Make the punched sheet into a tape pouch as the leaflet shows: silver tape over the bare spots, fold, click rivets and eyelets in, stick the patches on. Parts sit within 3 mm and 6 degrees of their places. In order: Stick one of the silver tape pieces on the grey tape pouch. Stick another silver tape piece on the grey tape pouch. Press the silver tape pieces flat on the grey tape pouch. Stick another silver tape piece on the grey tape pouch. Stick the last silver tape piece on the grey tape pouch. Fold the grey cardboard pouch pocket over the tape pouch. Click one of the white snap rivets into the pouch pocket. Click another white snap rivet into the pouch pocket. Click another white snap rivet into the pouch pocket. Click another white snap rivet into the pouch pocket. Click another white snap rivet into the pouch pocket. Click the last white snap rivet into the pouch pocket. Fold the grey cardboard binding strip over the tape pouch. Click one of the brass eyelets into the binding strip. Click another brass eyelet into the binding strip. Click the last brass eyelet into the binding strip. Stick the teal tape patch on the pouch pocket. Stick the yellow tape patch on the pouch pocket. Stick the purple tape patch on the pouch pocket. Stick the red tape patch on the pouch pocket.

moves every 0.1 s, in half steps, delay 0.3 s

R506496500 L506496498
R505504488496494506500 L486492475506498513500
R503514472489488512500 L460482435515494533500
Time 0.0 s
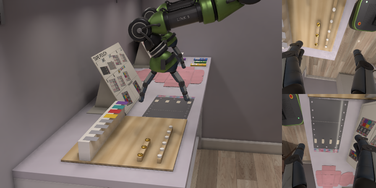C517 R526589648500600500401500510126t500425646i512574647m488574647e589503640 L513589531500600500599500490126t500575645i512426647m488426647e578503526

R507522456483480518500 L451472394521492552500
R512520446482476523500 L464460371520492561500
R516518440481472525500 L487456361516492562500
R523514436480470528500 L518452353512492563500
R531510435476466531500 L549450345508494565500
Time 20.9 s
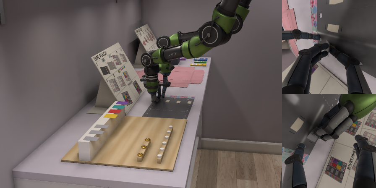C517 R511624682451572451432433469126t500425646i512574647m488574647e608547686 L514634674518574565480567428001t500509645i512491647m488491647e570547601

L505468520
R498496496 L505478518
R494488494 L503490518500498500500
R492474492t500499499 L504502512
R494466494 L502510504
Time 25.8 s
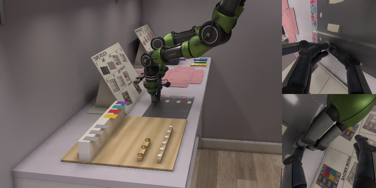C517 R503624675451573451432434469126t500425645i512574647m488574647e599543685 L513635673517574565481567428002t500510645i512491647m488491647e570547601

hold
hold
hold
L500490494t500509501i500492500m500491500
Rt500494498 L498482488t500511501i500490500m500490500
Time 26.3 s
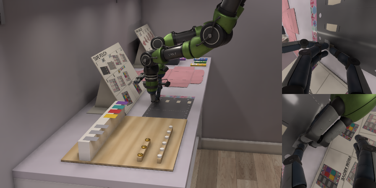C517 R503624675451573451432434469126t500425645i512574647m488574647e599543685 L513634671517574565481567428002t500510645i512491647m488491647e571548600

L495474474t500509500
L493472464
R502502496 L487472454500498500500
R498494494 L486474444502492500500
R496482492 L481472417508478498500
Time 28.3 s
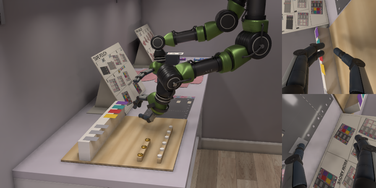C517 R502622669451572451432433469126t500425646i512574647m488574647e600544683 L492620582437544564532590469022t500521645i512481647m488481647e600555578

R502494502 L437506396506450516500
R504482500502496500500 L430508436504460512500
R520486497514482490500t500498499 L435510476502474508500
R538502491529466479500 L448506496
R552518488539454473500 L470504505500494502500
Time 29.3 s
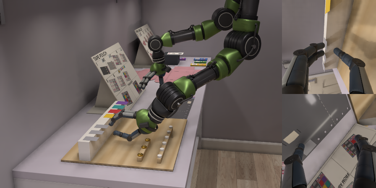C517 R510626666473587458435452441126t500424645i512574647m488574647e595541678 L471621545406526522525597494022t500521645i512481647m488481647e589554572

R552526488546450489500
R544522487540458493500
R530514493526472497500
hold
hold
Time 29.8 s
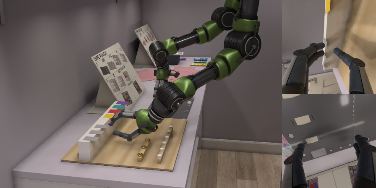C517 R522632664497599489463488408126t500424645i512574647m488574647e595540669 L471621545406526522525597494022t500521645i512481647m488481647e589554572

R502498502500500500500
hold
R504500500
R504508500
R504514500
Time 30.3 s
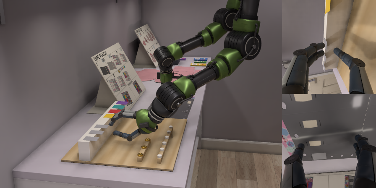C517 R526634663500600500474500403126t500424645i512574647m488574647e597541666 L471621545406526522525597494022t500521645i512481647m488481647e589554572

R502516500
R502514502
R506508510
R507504518t500501500
R511504528
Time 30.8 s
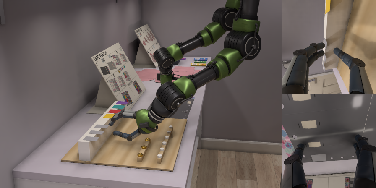C517 R526636663500600500474500403126t500424645i512574647m488574647e595540665 L471621545406526522525597494022t500521645i512481647m488481647e589554572

R513504532
R513504532t500500501i500498501m500498501
R511502526
R509498518i500497501m500497501
R508492510
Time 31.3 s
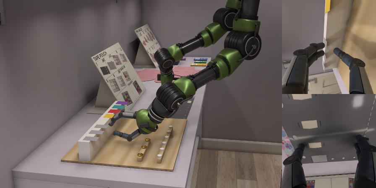C517 R526637666500600500474500403126t500425645i512576646m488576646e597541667 L471621545406526522525597494022t500521645i512481647m488481647e589554572

R506480506
R502470504498502500500
R500464512484518502500i500501500m500501500
R499464522468536505500
R499466530456548509500
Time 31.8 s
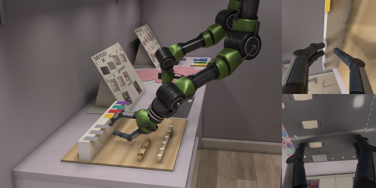C517 R528636670500600500474500403126t500425646i512573647m488573647e600543669 L471621545406526522525597494022t500521645i512481647m488481647e589554572

R499468534452550513500t500500499
R499468534452550514500
R501468534453550519500
R501470534453552521500
R501472534455550525500
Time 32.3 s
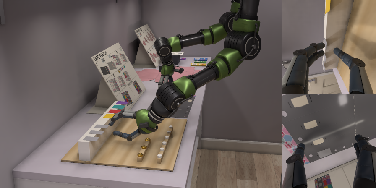C517 R527628674493597479452478415126t500425646i512574647m488574647e605546676 L471621545406526522525597494022t500521645i512481647m488481647e589554572

R499472536455550529500
R499474534459546529500
R501482524471532521500
R502490512486516512500
hold
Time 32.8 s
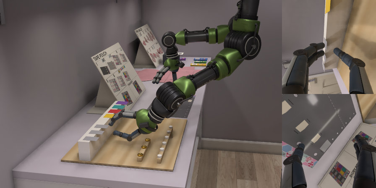C517 R526622680465582455433444452126t500425645i512574647m488574647e617551683 L471621545406526522525597494022t500521645i512481647m488481647e589554572

hold
hold
hold
hold
R504500506 L482498505t500495500i500506500m500505500
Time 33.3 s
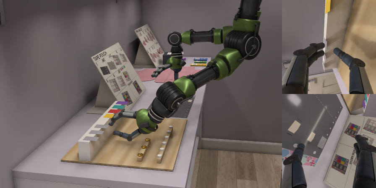C517 R525619683451572451433433469126t500425645i512574647m488574647e623552684 L471621545406526522525597494022t500521645i512481647m488481647e589554572

R504502508 L464498509
R504502508 L456498511t500495500i500506500m500505500
L468498507t500495500i500506500m500505500
R502498502 L484498506t500495500i500506500m500505500
Lt500495500i500506500m500505500
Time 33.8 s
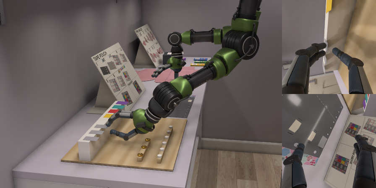C517 R525620684451572451433433469126t500425645i512574647m488574647e623552684 L467621546406526522525597494014t500517645i512485647m488485647e586554571

Lt500495500i500506500m500505500
Lt500495500i500501499m500505500
Lt500495500m500505500
L502500500t500498499i500505498m500502499
hold
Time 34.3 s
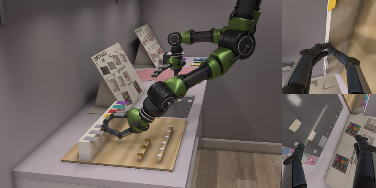C517 R525620684451572451433433469126t500425645i512574647m488574647e623552684 L464621547406526522525597494001t500510646i512492648m488491647e583553570

Li500505499m500503498
Li500504499
Li500503499m500502499
hold
L502498500i500502499m500501499
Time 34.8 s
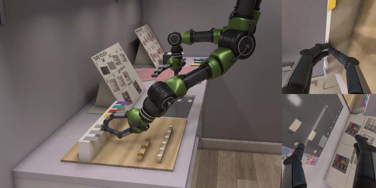C517 R525620684451572451433433469126t500425645i512574647m488574647e623552684 L464621547406526522525597494000t500509645i512493647m488492647e583553570

L502490500t500499500i500501500m500501500
L504482500t500501500i500499500m500499500
L506472500t500502500i500498500m500498500
L514464498500502500500
L540462493498506498500
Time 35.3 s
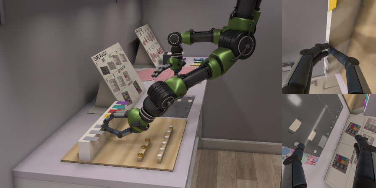C517 R525620684451572451433433469126t500425645i512574647m488574647e623552684 L464620547406526522525597494000t500509645i512492647m488492647e583553570

L572464492498514496500
L603472519496528492500
L616474558496540488500
L605484605494550486500
L584492635492552486500t500501500
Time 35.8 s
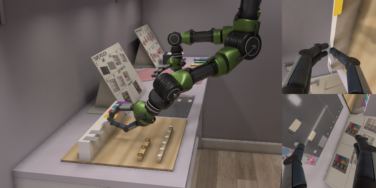C517 R525620684451572451433433469126t500425645i512574647m488574647e623552684 L472613546408528527527596492003t500510645i512491647m488490647e589554572

L567500654490554488500
L559504660490554488500
L557504662488554488500
L557504662488554488500
L557504662486554490500
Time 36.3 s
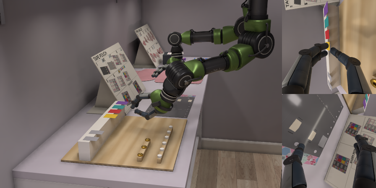C517 R525620684451572451433433469126t500425645i512574647m488574647e623552684 L492612571426539555531592476004t500511645i512491647m488490647e603555580

L557506662486554490500
L557504662486554492500t500499500
L555504664486554492500
L555504664484554494500
L555504666484554496500
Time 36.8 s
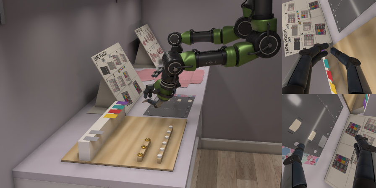C517 R525620684451572451433433469126t500425645i512574647m488574647e623552684 L504613607456552574526586455004t500511645i512491647m488490647e609555579

L557506666484554496500
L557506666484554498500
L555512666484554498500
L553522662484552499500
L546536643484546501500
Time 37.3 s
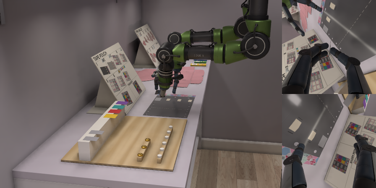C517 R525620684451572451433433469126t500425645i512574647m488574647e623552684 L517615642489562577508578438003t500510645i512491647m488490647e602555577

L538546617488540502500
L527548587492528502500
L518546559496516502500
L511540532
L506538514
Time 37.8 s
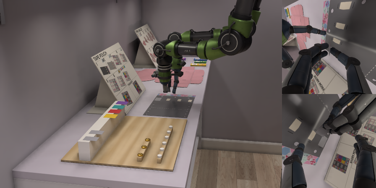C517 R525620685451572451433433469126t500425645i512574647m488574647e623552684 L527622673515571569485570431003t500510645i512491647m488490647e586554589

L502534498498500500500t500501500
L498532486496500500500
L497526482494500502500
L497522484
L498514490496500502500
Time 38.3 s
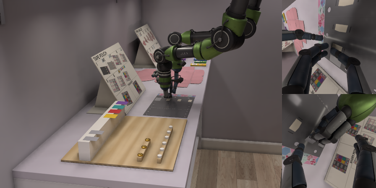C517 R525620684451572451433433469126t500425645i512574647m488574647e623552684 L529631679518572567481569430003t500511645i512491647m488490647e581552596

hold
L502500498t500499500
hold
hold
hold
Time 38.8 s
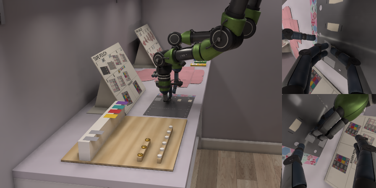C517 R525620684451572451433433469126t500425645i512574647m488574647e623552684 L528635676517574565481567428004t500511645i512491647m488490647e580551596

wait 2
R485502484
R469504467
R461508459
R467514463 Lt500501500
R479518477
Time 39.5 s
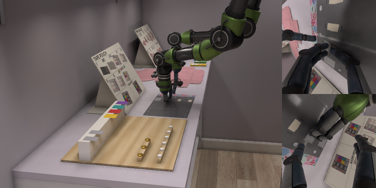C517 R524620683451572451433433469126t500425645i512574647m488574647e623552684 L528635676517575564481567428003t500510645i512491647m488490647e580551596

R492522488
R500522498
R504520500
L502500498
Rt500498500 L500500496
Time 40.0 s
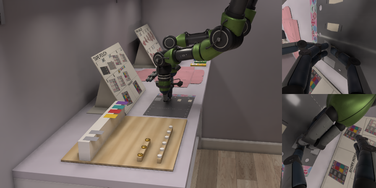C517 R518624677451572451433433469126t500425645i512574647m488574647e616550684 L528635676517574564481567428004t500511645i512491647m488490647e580551596

Rt500496499 L498500494t500499500
L498500494
R500510496t500494498
L500498494
R500508496t500493497 L500498496
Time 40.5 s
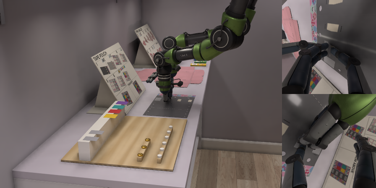C517 R518624678452573452431435469126t500429647i512574647m488574647e615550684 L528635676517574564481567428003t500511646i512491647m488490647e580551596

R502506498t500493497
Rt500492497
Rt500493497
Rt500493496 Li500499500
hold
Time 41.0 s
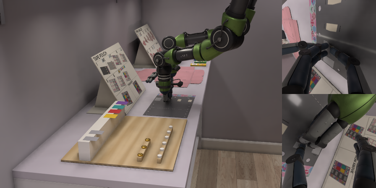C517 R518624678452573452431435469126t500427647i512574647m488574647e615550684 L528635675517575564481567428003t500510645i512491647m488490647e580551596

R504508498498500504500t500493496 Li500500499m500501500
hold
hold
Rt500493497 L500498496
L498496492
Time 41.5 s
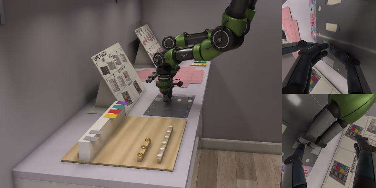C517 R518624677452573452432434469126t500426646i512574647m488574647e615550684 L528635675517575564481567428003t500510645i512490647m488490647e580551596

L498494488
L498492488
L498494492
hold
Rt500493497
hold
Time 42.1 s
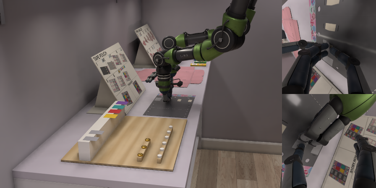C517 R518624677451573452432434469126t500425645i512574647m488574647e615550684 L528634673517574564481567428002t500510645i512491646m488491647e581552595

hold
hold
hold
L500490494t500508500i500492501m500492500
L498482486t500509500m500491500
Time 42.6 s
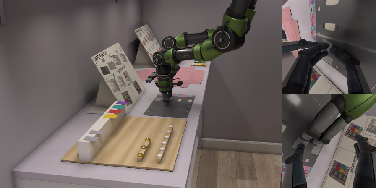C517 R518624677451573452432434469126t500425646i512574647m488574647e615550684 L527634673517574564481567428002t500510645i512491646m488491647e581552595

L495474474t500507500i500493500
Rt500493496 L491472468
R502502496 L481478469494500502500m500499500
R498494494 L473484479488500504500
R496482494 L468492491482500505500
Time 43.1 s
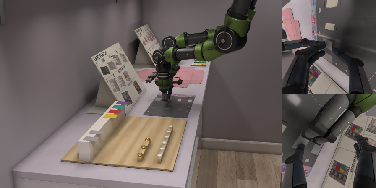C517 R518624677451573452432434469126t500425646i512574647m488574647e615550684 L527631670517575564481567428018t500519646i512483647m488483647e582552593

R494472500t500496498 L466494503480500505500
R477474521496500506500t500503502 L467500517478500507500
R461486545494500508500t500505503 L469506529478500507500
R448496558492500508500t500505503 L475510539478500505500
R452502557494500508500 L479512543480500505500
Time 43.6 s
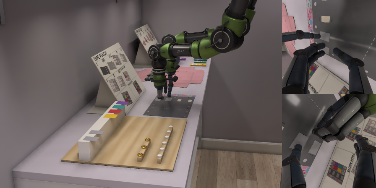C517 R517621677451572451432433469126t500419642i512574647m488574647e615550684 L520628667515581556479558421020t500519646i512482646m488482647e580552594

R467510539496500506500t500502501 L485512540484500503500
R487518518 L493512534490500504500
R500524502 L499506520
R504522496 L504502508498500502500
R502516496
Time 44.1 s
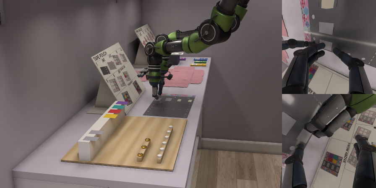C517 R507621687447567447436428473126t500424645i512574647m488574647e606546689 L515631675512589544477545414020t500519646i512482646m488482647e571546606

R502514496 L500500498
hold
R500512496t500497498
Rt500496498
Rt500495498
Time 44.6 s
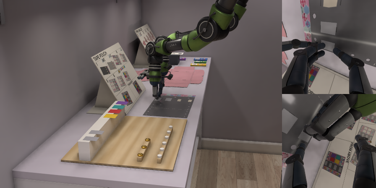C517 R507623688448568448435429472126t500428647i512574647m488574647e603544690 L515632677511590542477544413020t500519646i512482646m488482647e569544610

Rt500494498
hold
Rt500494497
Rt500493497
hold
Rt500493497
Rt500492497 L498500500
hold
Rt500492496
hold
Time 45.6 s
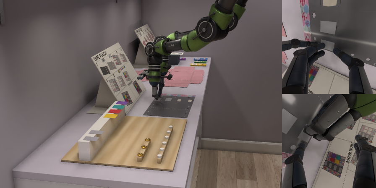C517 R507624688449568448435430472126t500427646i512574647m488574647e602544690 L515632677511590542477544413020t500519646i512482646m488482647e569544610

Rt500492496
hold
Rt500491496 L502502500
L502510500
L504516502
L502516504
L504514506
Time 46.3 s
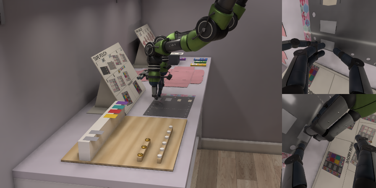C517 R507623688448568448435430472126t500426646i512574647m488574647e602544690 L514632677511590542477544413020t500519646i512482646m488482647e568544610

Rt500491496 L504508510
L506506514
L505504518
L505504518t500502501
Rt500491495 L505504518t500502501
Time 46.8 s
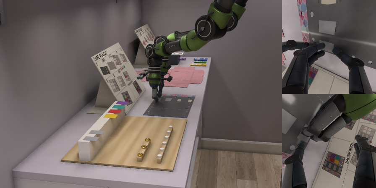C517 R507623688448568448435429472126t500425646i512574647m488574647e602544690 L515635677511590542477544413018t500518645i512482646m488482647e567543612

hold
L504506512t500501501
hold
Lt500499501
L504508508
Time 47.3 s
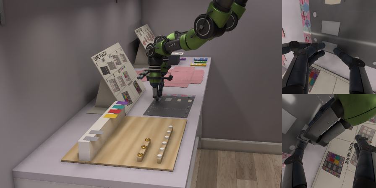C517 R507623687448568449435429472126t500425645i512574647m488574647e602544690 L515634680511590542477543413021t500520645i512482646m488482647e567541614

Lt500498501
Rt500492496
Lt500497501
hold
Rt500492497
L504508512t500497500
R506514498 L506508514
R506516498 L505508518
L507508520t500496500
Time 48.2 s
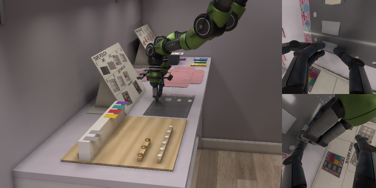C517 R507623687448568449435429472126t500425645i512574647m488574647e602544690 L515634680511591541477542412021t500520646i512482646m488482647e566541614

R504518498 L507510522t500495500
hold
Lt500493499
R506518496 Lt500492499
Lt500491498
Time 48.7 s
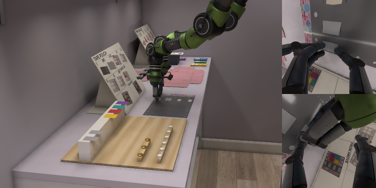C517 R506623688448569449435430471126t500424645i512574647m488574647e602544690 L516634681511591540477542412023t500522647i512482646m488482647e566540615

L506510514t500491498
Rt500494497 Lt500491498
Lt500490498
hold
Lt500490498
Rt500495497 Lt500489498
Lt500489497
R506520494
R506522494 Lt500488497
R506524494
R506528492t500495498
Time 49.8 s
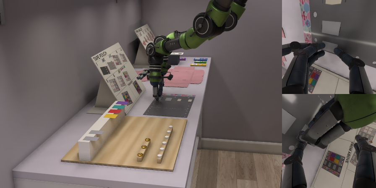C517 R506623688449570449435430470126t500424645i512574647m488574647e602544690 L516634681511591540477542412021t500521646i512482646m488482647e566540616

R506530492t500495498 L505506516t500488497
L507506520
L507506522504502498500t500487497
L509506524
L509508524t500485496
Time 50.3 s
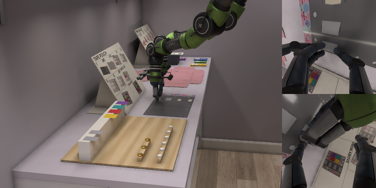C517 R507624688450571450434431470126t500425645i512574647m488574647e601543690 L516634681510591541477542412021t500521646i512482646m488482647e566540616

L507508524
Lt500483495
hold
Lt500482495
Lt500482494
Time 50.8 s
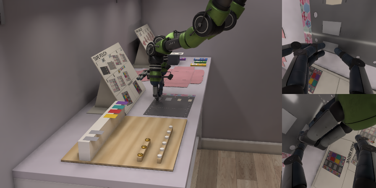C517 R507624688450571451433432469126t500425645i512574647m488574647e601543690 L516634682511591540476541412023t500523647i512482646m488482647e565539617

Rt500493498 Lt500481494
hold
Lt500480494
hold
Rt500495496 Lt500480493
R508530492 Lt500479493
hold
Lt500479493
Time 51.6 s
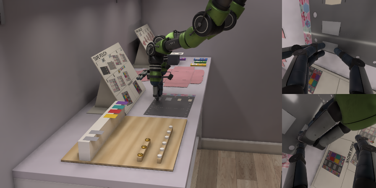C517 R506624688450571451433432469126t500424646i512574647m488574647e600543690 L516634682511591540476541412022t500522646i512482646m488482647e565539617

hold
Lt500478493
Rt500495498
L507504522t500478492
L507502522
Rt500496499 L507500522
Lt500478492
